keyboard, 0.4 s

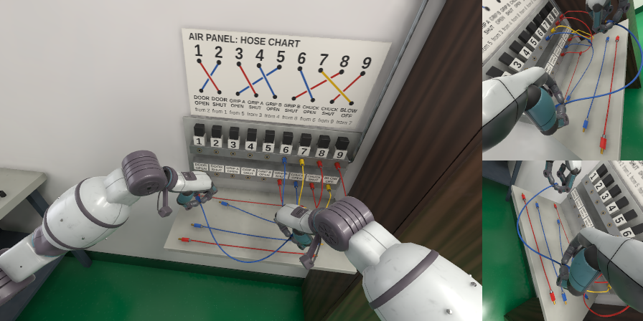R 178 583 369, 20 97 11, -58 3 82, 0, tips 24 45 133, 27 72 136, 9 56 79. L -113 568 479, -3 98 19, -80 9 -60, 0, tips 25 -45 133, 28 -72 136, 8 -56 79. Base. Camera 708, 3 63 78, 100 -4 0

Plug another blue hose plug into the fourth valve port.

R> a40 r4 w12 k2 q16 l3 L> d9 r12 w11 i1 e14
